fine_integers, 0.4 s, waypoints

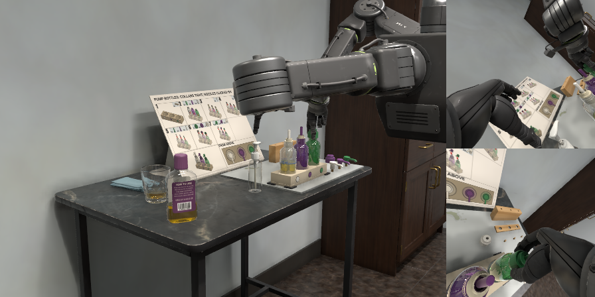R 443 -127 139, 0 0 -100, 55 -84 0, 25, tips 9 19 105, 21 56 105, 6 58 106, -8 35 50, -18 34 45. L 476 137 220, 47 -43 -77, -57 51 -64, 80, tips 13 7 104, 18 -86 105, 3 -85 106, -11 -86 103, -24 -86 87. Base. Camera -310 1153 397, 65 -73 -20, -75 -66 -1
44297,-12747,13855,-30082,-8936,-9,2542,875,1895,10459,2055,5583,10538,558,5810,10603,-803,3474,4952,-1818,3394,4521,47595,13709,21961,-11107,24840,-9038,7998,1270,688,10437,1817,-8605,10531,349,-8535,10571,-1094,-8551,10253,-2353,-8560,8701,0,0,0

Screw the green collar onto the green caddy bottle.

44299,-12776,13905,-30329,-8208,-3,1277,1162,2337,10380,2009,5428,10501,558,5410,10503,-798,3418,5321,-1801,3371,4767,47589,13566,22013,-11091,24832,-9046,7984,1334,722,10461,1812,-8603,10543,352,-8552,10569,-1091,-8568,10249,-2340,-8566,8735,-7,-21,0
